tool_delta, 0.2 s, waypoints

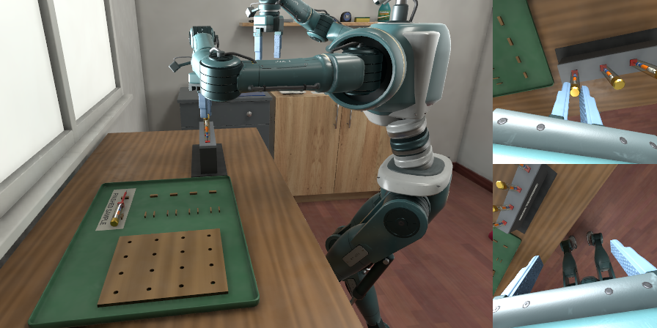R 71 111 1210, 0 100 0, 55 0 84, 110. L -120 256 1035, 0 100 0, 29 0 96, 16. Base. Camera 442, 0 38 93, 100 0 0

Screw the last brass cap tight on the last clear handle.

R500500500 L500500500500500500513
